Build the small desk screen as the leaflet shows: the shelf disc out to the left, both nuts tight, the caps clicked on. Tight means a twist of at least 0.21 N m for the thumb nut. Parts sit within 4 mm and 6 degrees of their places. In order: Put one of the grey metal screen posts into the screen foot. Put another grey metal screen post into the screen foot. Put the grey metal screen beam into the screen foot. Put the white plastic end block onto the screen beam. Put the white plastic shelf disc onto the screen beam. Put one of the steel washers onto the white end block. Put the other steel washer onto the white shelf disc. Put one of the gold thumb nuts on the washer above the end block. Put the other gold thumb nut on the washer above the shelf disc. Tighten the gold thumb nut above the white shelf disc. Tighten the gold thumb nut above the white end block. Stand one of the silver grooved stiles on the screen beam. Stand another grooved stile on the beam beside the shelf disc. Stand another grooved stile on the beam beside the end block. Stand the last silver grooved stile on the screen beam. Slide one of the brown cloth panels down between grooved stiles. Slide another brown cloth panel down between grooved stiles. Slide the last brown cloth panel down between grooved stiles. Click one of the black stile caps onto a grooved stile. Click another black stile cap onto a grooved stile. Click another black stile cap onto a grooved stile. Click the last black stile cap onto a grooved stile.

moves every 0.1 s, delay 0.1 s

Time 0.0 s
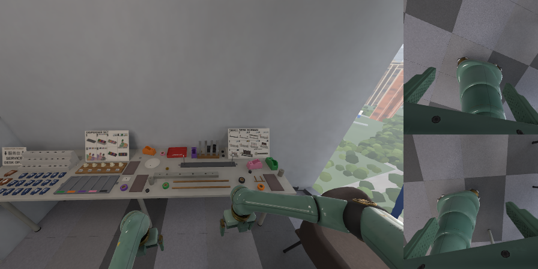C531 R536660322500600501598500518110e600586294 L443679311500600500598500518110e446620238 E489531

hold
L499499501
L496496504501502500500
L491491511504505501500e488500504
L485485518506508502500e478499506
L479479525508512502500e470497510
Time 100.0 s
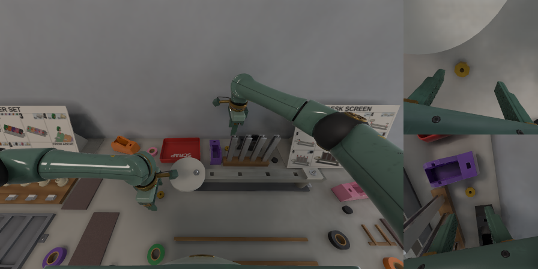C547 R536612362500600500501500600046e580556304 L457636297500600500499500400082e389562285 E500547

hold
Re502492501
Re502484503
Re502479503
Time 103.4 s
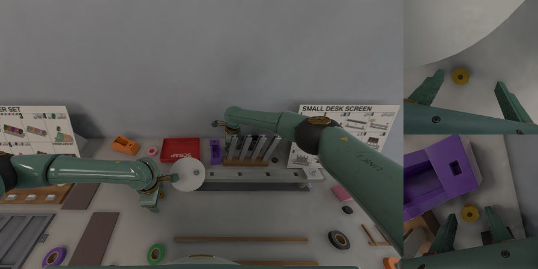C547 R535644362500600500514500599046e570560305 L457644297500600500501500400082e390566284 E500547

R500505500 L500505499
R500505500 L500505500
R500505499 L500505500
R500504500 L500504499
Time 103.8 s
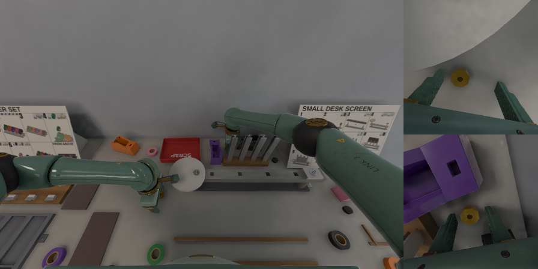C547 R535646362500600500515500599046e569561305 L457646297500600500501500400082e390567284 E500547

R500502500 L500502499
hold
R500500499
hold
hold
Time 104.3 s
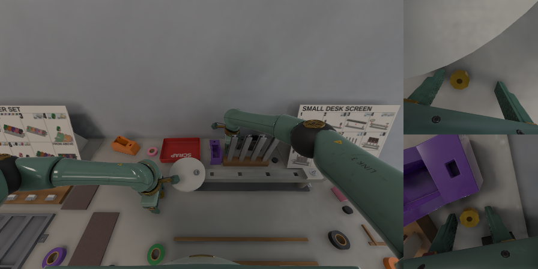C547 R535647362500600500515500599046e568562304 L457647297500600500501500400082e390568284 E500547

hold
R500499500501500500460 L500500500500500500460
R500499500501500500460 L500500500500500500460
R500499499500500500460 L500500499501500500460
R500500499500500500490 L500500499500500500460
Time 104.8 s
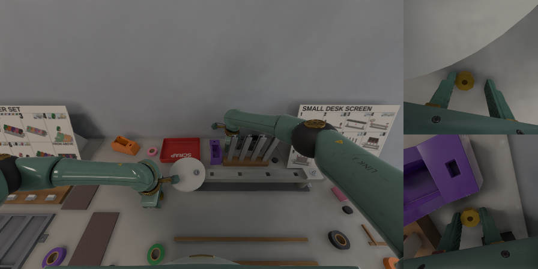C547 R535647362500600500514500599027e569562304 L457647298500600500501500400042e390568284 E500547

R500500500500500500490 L500500499500500500469
R500500500500500500490
hold
hold
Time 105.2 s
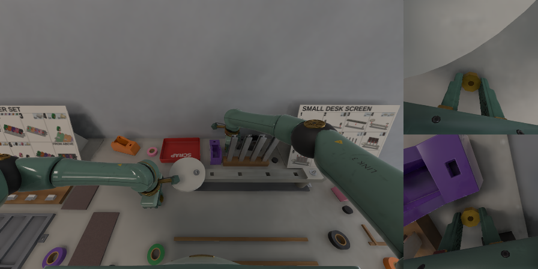C547 R535647362500600500515500599027e568562305 L457647297500600500501500400027e390568284 E500547

hold
hold
R500486499500498500500e505487503 L500489501500497500500
R500471499500494500500 L500478503500493500500
R501459500500489500500 L500474506500487500500
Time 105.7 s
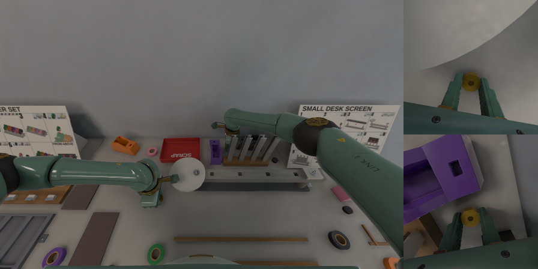C547 R535646361500600500514500599027e569560305 L457646297500600500502500400027e390567284 E500547

R501456500499484500500 L500478508500483500500
R500453501499482500500 L500480511500481500500
R500452500500482500500 L499482513500480500500
R500452499500482500500e511472501 L499482515500480500500
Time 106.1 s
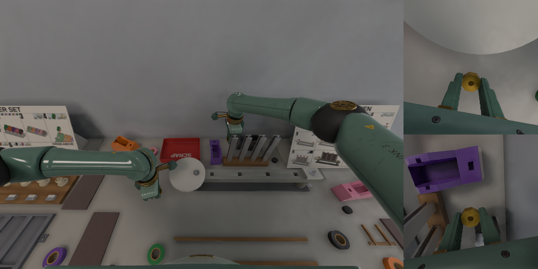C547 R535626362500600500490500600027e576550306 L457635302500600500527500404027e389562285 E500547

R500452500500481500500e508473500 L499483515500480501500
R500453500499481500500e506476499 L499484516500480501500
R501453500499481500500e504477499 L499484517500480500500
R502454497500482500500 L499484517500481500500
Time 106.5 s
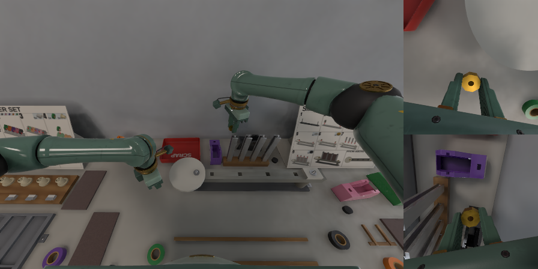C547 R535607361500600500464500593027e580539306 L456628308499600500554500416027e389557288 E500547

R504455494500482500500 L499484517500481500500
R512462485500481500500 L499486517500481500500
R520471478499481500500 L500486517500480500500
R526483470499482500500 L500486517500480500500
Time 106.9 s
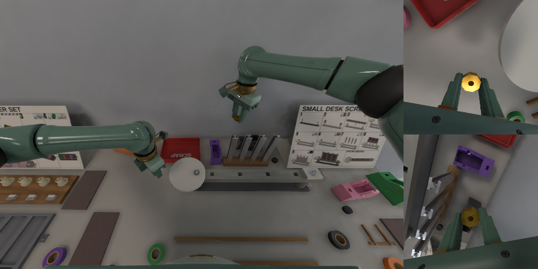C547 R539590358500600501441499580027e585530304 L456622316500600500575500434027e390553290 E500547

R528493466499482500500 L499486518500480501500
R529498464499482500500 L499487519501481500500
R530500464499481500500 L499487519501481500500
R531500464499481500500 L499488519500481500500
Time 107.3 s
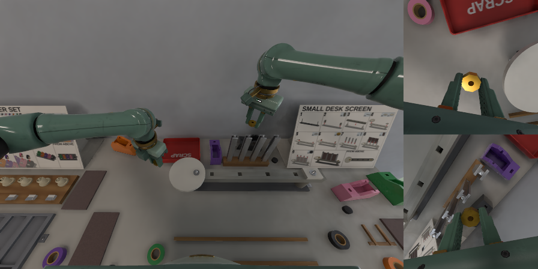C547 R550587344500600501422499562027e602529296 L456617323500600500591500458027e392548292 E500547

R530501464499482500500 L499488519500480500500
R529505464499482500500 L499491520500480500500
R527511466499482500500 L498494520501481500500
R521523474499481500500e522513477 L498496516501485500500
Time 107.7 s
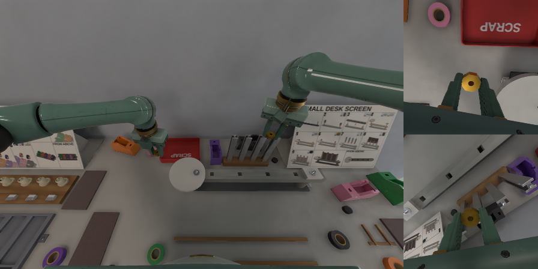C547 R561588331500600501409499542027e617531284 L455613330500600499598500482027e394545294 E500547

R514534483499481500500 L499497511501489500500
R507542491500482500500 L500499506500494500500
R503542495500483500500
R501535498500486500500
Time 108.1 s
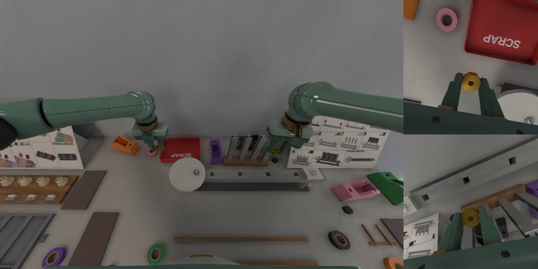C547 R567603323500600500401500514027e623538277 L455612336500600500600500499027e396544295 E500547

R500526499500489500500
R499514499 L499499500
hold
R500499500
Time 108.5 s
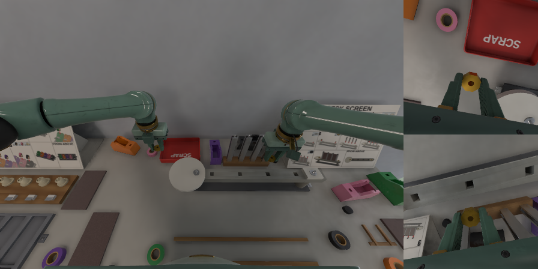C547 R567612323500600499400500501027e622545278 L455612336500600500600500499027e396544295 E500547

hold
hold
B498495500
B495487500
B491478500
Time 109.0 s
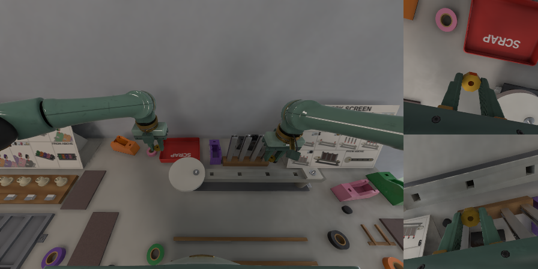C547 R568612323500600500400500501027e623544278 L455612336500600500600500499027e397544295 E500547

R503500498501500501500 B487469499
B484463499
R501499499 B483458499
B482456499
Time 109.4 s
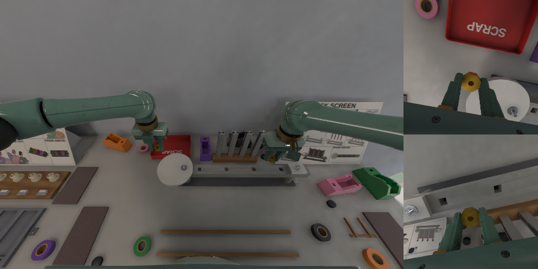C547 R568612323499600500400499501027e621545278 L455612336500600500600500499027e394544296 E500547

B482456499
B483459499
B485463499
B487470499
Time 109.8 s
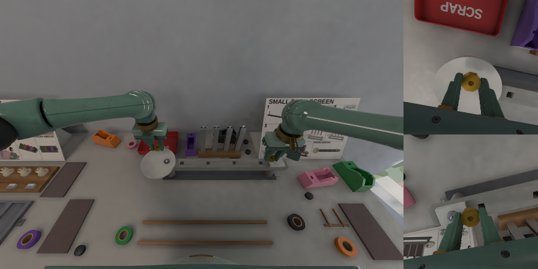C547 R567612323499600500400499501027e620545278 L455612336500600500600500499027e394544296 E500547

B491478499
B495488500
hold
hold
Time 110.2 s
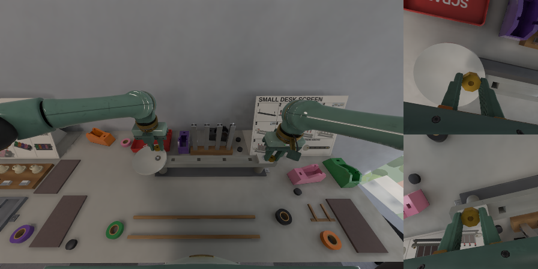C547 R567612323499600500400499501027e622545278 L455612336500600500600500499027e396544296 E500547

hold
hold
hold
hold
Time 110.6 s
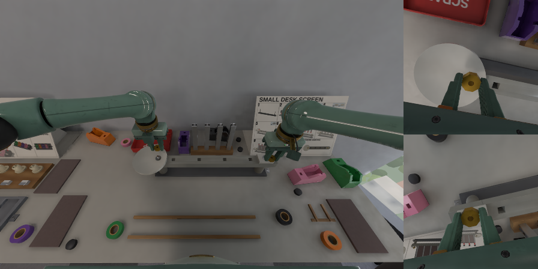C547 R567612323499600500400499501027e622545277 L455612336500600500600500499027e396544296 E500547

hold
R500502507 L500502492
R500504515 L500504485
R499505518 L500505483
